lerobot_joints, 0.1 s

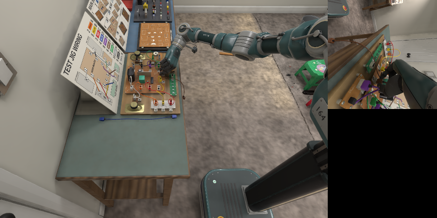R joints 12 48 15 43 -82 86 22, 465 -527 829, 69 6 -72, -4 100 5, 3, tips 14 34 124, 16 59 125, 6 45 63, -10 42 56, -22 42 51. Torso joints 776. Base. Camera 482 216 1550, -3 -57 -82, -100 2 1
{"j1.pos": 12.1, "j2.pos": 47.8, "j3.pos": 15.0, "j4.pos": 42.8, "j5.pos": -81.6, "j6.pos": 86.0, "j7.pos": 21.9, "grip.pos": 3, "thumb_x.pos": 14.1, "thumb_y.pos": 33.8, "thumb_z.pos": 123.9, "index_x.pos": 15.6, "index_y.pos": 59.2, "index_z.pos": 125.4, "middle_x.pos": 6.4, "middle_y.pos": 44.9, "middle_z.pos": 63.0, "ring_x.pos": -9.7, "ring_y.pos": 42.3, "ring_z.pos": 56.0, "little_x.pos": -21.9, "little_y.pos": 42.1, "little_z.pos": 50.5, "t1.pos": 776.3, "forward.pos": 0.0, "left.pos": 0.0, "turn_left.pos": 0.0}

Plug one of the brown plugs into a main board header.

{"j1.pos": 12.2, "j2.pos": 47.8, "j3.pos": 14.9, "j4.pos": 42.6, "j5.pos": -81.7, "j6.pos": 86.0, "j7.pos": 21.8, "grip.pos": 0, "thumb_x.pos": 16.9, "thumb_y.pos": 47.1, "thumb_z.pos": 119.8, "index_x.pos": 17.6, "index_y.pos": 44.7, "index_z.pos": 120.5, "middle_x.pos": 6.3, "middle_y.pos": 45.0, "middle_z.pos": 63.0, "ring_x.pos": -10.7, "ring_y.pos": 43.3, "ring_z.pos": 56.0, "little_x.pos": -21.6, "little_y.pos": 42.1, "little_z.pos": 50.5, "t1.pos": 776.3, "forward.pos": 0.0, "left.pos": 0.1, "turn_left.pos": 0.0}
